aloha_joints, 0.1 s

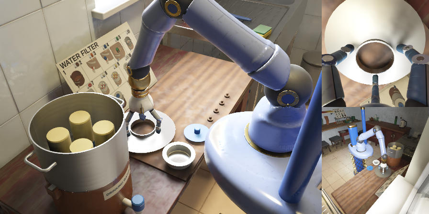R joints -26 50 -17 106 28 29 -30, 498 97 37, 0 0 -100, 94 34 0, 109, tips 0 -63 146, 54 31 147, -54 31 147. Torso joints 585. Base. Camera -148 672 805, 54 -57 -62, -73 -68 -1
[-0.459, 0.867, -0.304, 1.851, 0.493, 0.500, -0.532, 0.77, 0.000, -0.063, 0.146, 0.054, 0.031, 0.147, -0.054, 0.031, 0.147, 0.585, 0.000, 0.000, 0.000]

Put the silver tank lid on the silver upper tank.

[-0.459, 0.866, -0.303, 1.852, 0.493, 0.500, -0.532, 0.72, 0.000, -0.055, 0.146, 0.051, 0.029, 0.147, -0.050, 0.029, 0.147, 0.585, 0.000, 0.000, 0.000]
